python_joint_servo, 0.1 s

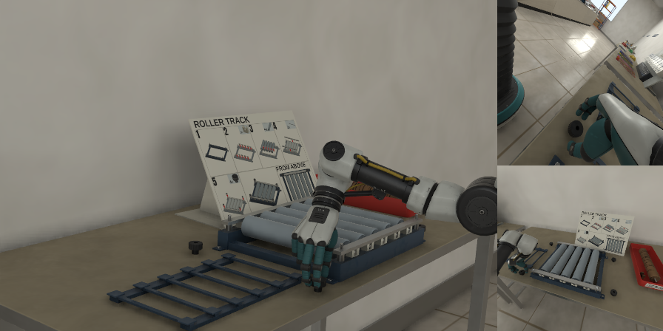R joints 34 3 72 41 -102 -80, 518 -155 31, 0 0 -100, 4 100 0, 49, tips 15 15 124, 24 79 125, 6 79 126, -10 40 66, -21 39 59. Torso joints 428. Base. Camera 90 1221 532, 39 -90 -19, -91 -40 5
arm.servo_j([0.591, 0.061, 1.254, 0.712, -1.774, -1.389])
arm.gripper.move(0.049)
arm.move_thumb(0.015, 0.015, 0.124)
arm.move_index(0.024, 0.079, 0.125)
arm.move_middle(0.006, 0.079, 0.126)
arm.move_ring(-0.010, 0.040, 0.066)
arm.move_little(-0.021, 0.039, 0.059)
torso.move(0.428)
base.move(0.000, 0.000, 0.000)

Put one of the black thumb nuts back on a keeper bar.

arm.servo_j([0.588, 0.060, 1.241, 0.709, -1.760, -1.401])
